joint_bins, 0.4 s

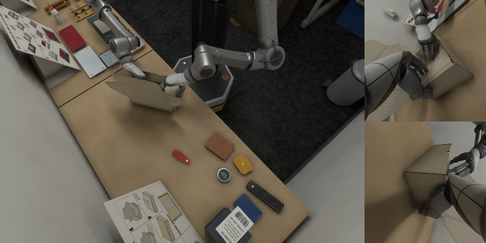R joints 33 50 -64 113 27 -28 -36, 615 -108 823, 74 8 -67, -15 99 -5, 29, tips 15 27 134, 24 72 135, 7 72 135, -11 68 131. L joints 23 34 -37 121 42 -61 -22, 577 77 868, 36 -9 -93, -25 95 -19, 54, tips 13 -16 134, 25 -86 136, 7 -86 135, -12 -87 131. Torso joints 740. Base. Camera 968 371 1654, -34 -22 -91, -44 90 -5

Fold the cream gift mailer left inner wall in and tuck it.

128 128 128 128 128 128 128 72 128 128 128 128 128 128 128 128 128 128 128 128 138 122 109 125 98 103 135 129 128 128 128 128 128 127 128 128 128 128 128 128 128 128 128 128
